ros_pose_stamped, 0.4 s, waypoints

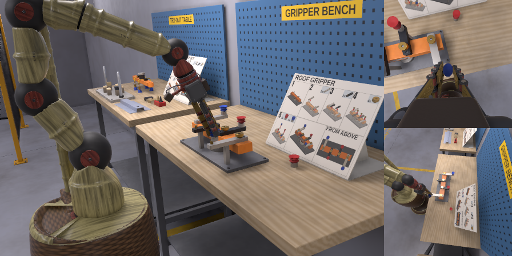R 415 -77 159, 36 -8 -93, -20 -98 1, 25. Base. Camera -117 -1114 521, 39 88 -29, 90 -43 -8
pose: {position: {x: 0.4148, y: -0.0768, z: 0.1587}, orientation: {x: 0.978, y: -0.097, z: 0.184, w: 0.021}}
gripper: {position: 0.0248}
base: {forward: 0.0000, left: 0.0000, turn_left: 0.000}

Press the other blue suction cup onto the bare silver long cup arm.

pose: {position: {x: 0.4189, y: -0.0447, z: 0.1620}, orientation: {x: 0.981, y: -0.057, z: 0.184, w: 0.007}}
gripper: {position: 0.0206}
